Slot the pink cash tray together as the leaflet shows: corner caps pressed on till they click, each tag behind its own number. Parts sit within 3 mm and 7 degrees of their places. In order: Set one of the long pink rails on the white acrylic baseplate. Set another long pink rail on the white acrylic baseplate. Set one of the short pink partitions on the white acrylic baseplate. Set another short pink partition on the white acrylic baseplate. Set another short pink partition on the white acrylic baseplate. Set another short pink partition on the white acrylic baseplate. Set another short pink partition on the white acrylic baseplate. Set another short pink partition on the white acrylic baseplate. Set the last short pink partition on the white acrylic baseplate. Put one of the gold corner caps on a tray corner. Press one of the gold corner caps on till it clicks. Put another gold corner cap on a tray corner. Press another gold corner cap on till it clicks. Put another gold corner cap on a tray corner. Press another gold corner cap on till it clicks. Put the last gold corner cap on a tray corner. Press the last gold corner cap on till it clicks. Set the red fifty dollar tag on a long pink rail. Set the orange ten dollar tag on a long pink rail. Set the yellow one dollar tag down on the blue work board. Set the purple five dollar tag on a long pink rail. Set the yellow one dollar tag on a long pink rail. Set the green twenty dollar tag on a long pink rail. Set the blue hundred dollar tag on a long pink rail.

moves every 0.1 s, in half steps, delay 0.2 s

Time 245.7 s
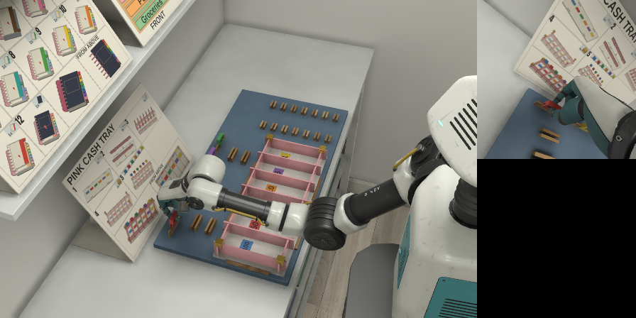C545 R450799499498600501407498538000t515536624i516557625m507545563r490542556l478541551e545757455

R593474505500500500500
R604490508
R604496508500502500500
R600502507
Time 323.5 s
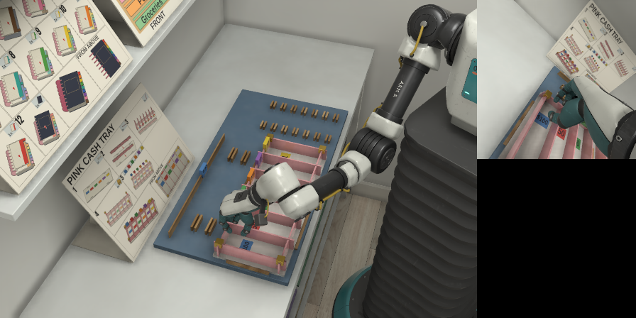C545 R492789476501600500404501527010t515529624i515565625m507543574r490540566l479539560e580757515

hold
hold
R497496523
R488496545500502500500
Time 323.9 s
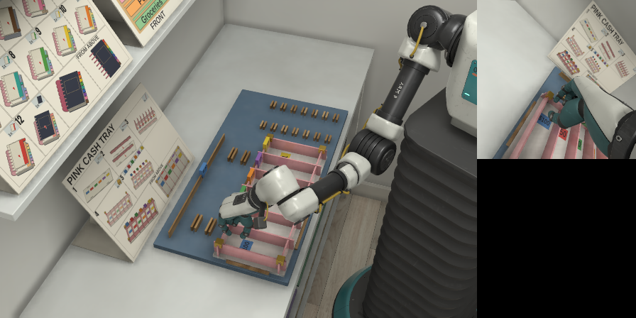C545 R492789475501600500404501527010t515529624i515565625m507543574r490540566l479539560e580757514

R477496572501504501500
R471496591500506503500
R468496602
R466496604500504500500
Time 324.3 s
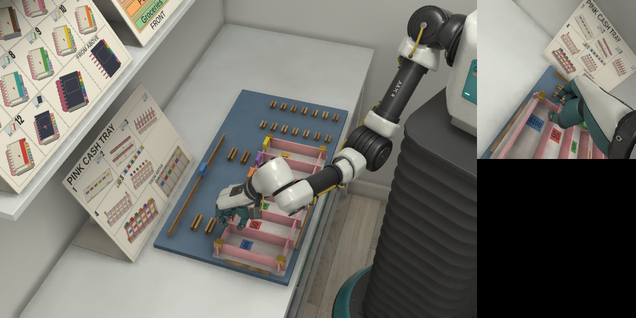C545 R489789484501600501404500528010t515529624i515565625m507543574r490540566l479539560e578759521

R468496602500506500500
R468496602501506501500
R468496602501506501500
R466496604500506503500
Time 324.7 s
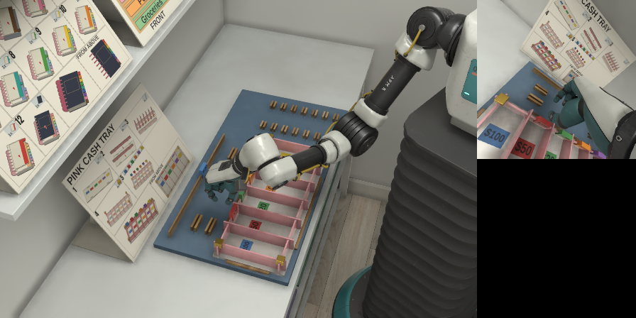C545 R481789506500600500405500532010t515529624i515565625m507543574r490540566l479539560e572762539

R468496602500506503500
R468500602
R469512598501504501500
R472522587501506501500
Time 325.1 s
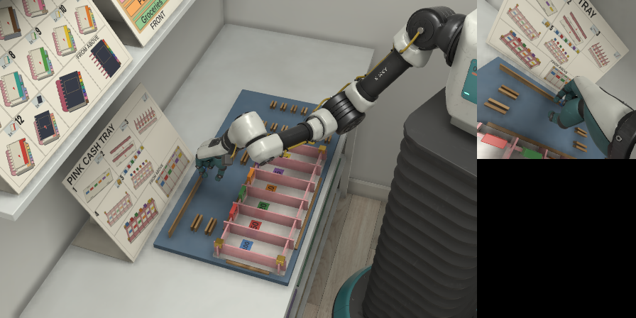C545 R474790528499600500407499536010t515529624i515565625m507543574r490540566l479539560e567759558

R483530558
R494530528
R500520508
R501504501
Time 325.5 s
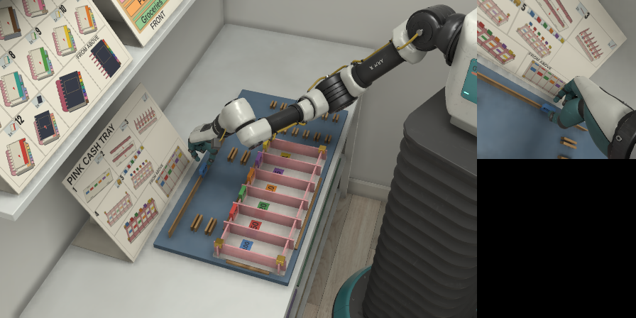C545 R467794546498600501408498539010t515529624i515565625m507543574r490540566l479539560e564755572

hold
hold
hold
hold
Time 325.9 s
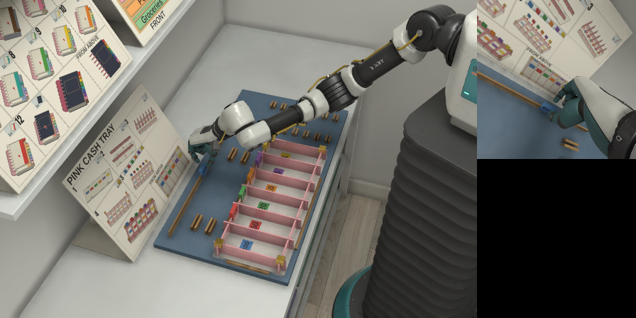C545 R467797548498600501408498539010t515529624i515565625m507543574r490540566l479539560e565755573

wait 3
R501508499
R501522499499498501500
R501526499
R500522500500498500500
hold
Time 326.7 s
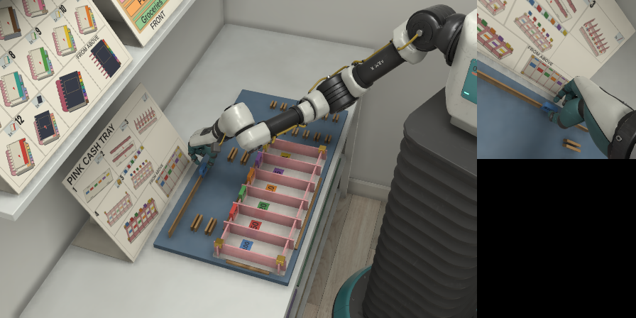C545 R467800548498600501408498538010t515529624i515565625m507543574r490540566l479539560e565756572

R501500499
hold
Rt500504500i500496500
hold
Rt500504500i500496500
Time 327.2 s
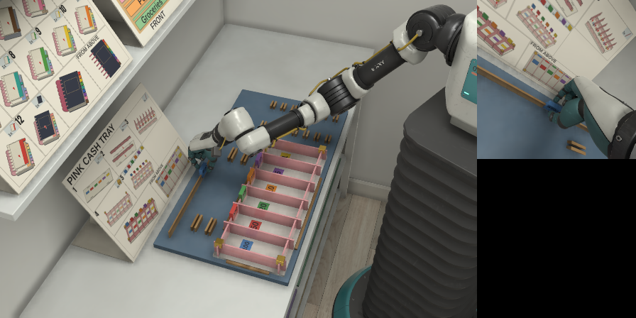C545 R467803548498600501407498537010t515529624i515565625m507543574r490540566l479539560e566756571

Rt500503500i501495500
Rt500503500
Rt500503500i501495500
Rt500504500i500498500
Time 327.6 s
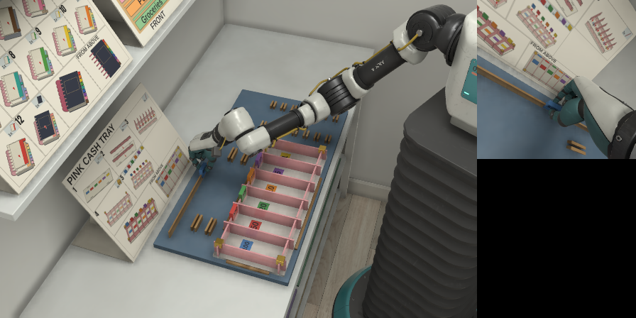C545 R467803548498600501407498537003t515533624i516560625m507543574r490540566l479539560e566756571

Rt500503499i500496498
Rt500507498i501492497m500500497r500501498l500500498
Rt501511496i502488495r500500497l501500497
Ri502489496m500500497r500500497
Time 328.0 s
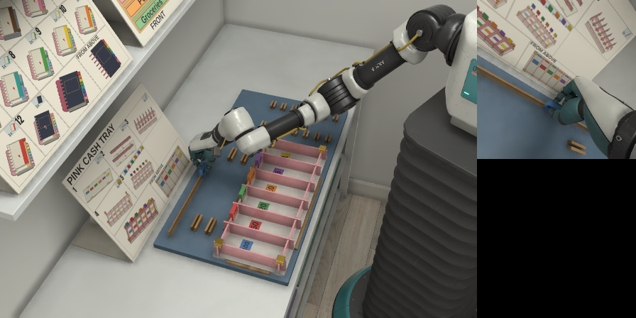C545 R467803548498600501407498537001t515535624i516558626m507543574r490540566l479539560e566756571

Ri502489496m500500497r500500497l501500497
Rm500500497r500500497
Rm500500497r500500497l500500498
Rm500500497r500500497l500500498
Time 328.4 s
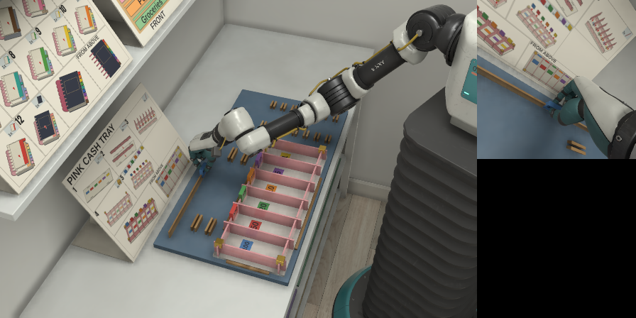C545 R467803548498600501407498537000t515536624i516557625m507544571r490540562l479539556e566756571

R503486500
R503466500m500500497r500501498l500501498
R505446487
R511434465m500500497r499501498
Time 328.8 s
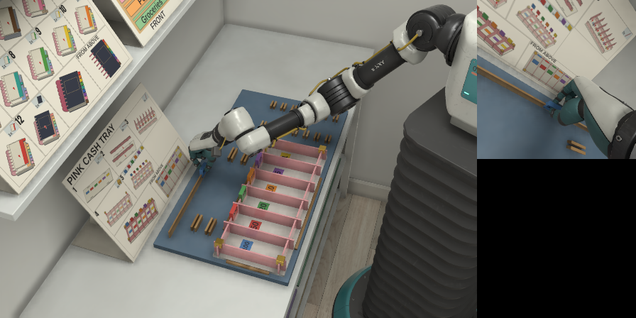C545 R467803548498600501407498537000t515536624i516557625m507544567r490540559l479539554e566756571

R519444438
R525470416m500501498r500501499l500501499
R528490402
R528496396
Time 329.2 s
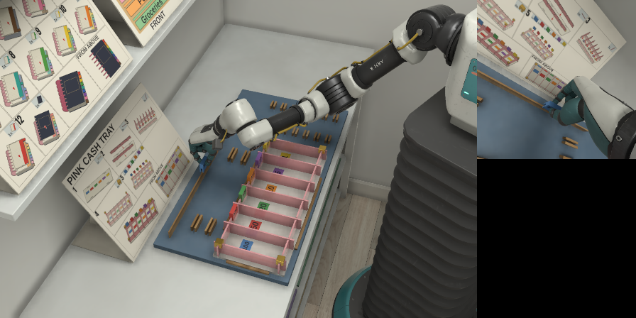C545 R469791541498600500407498537000t515536624i516557625m507544564r490541557l479540552e564756569

R529496397r499501499l500501499
R529496397
R529498400
R529498400
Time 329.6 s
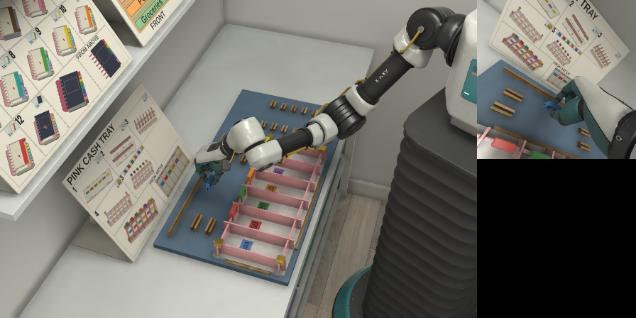C545 R474790519498600501407498537000t515536624i516557625m507545563r490542556l478541551e568760549

R529498400
R528498405
R525504421
R518510447
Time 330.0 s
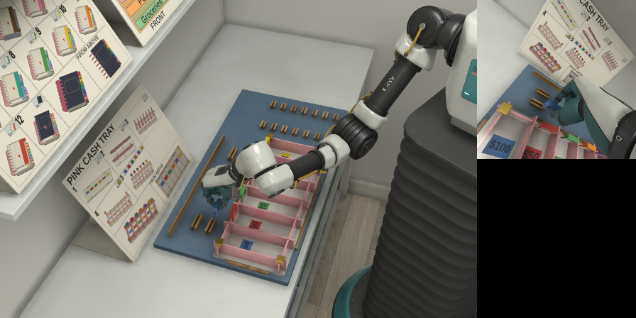C545 R479791500498600501407498537000t515536624i516557625m507545563r490542556l478542551e572759529

R511510471
hold
hold
hold
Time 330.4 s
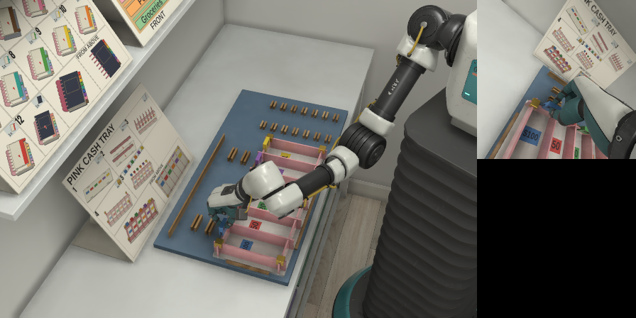C545 R484793485498600501407498537000t515536624i516557625m507545563r490542556l478542551e574757520

hold
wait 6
R503498500501500501500
R504498502503502503500
hold
